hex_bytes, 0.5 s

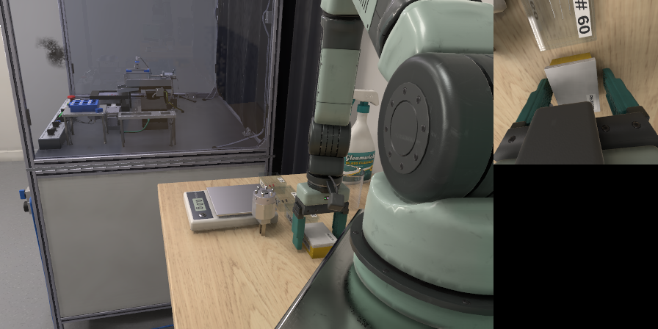R 164 445 713, 0 100 0, 97 -1 25, 78. Camera 465, 1 37 93, 100 -4 0

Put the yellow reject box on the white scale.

8008008008008008003CD
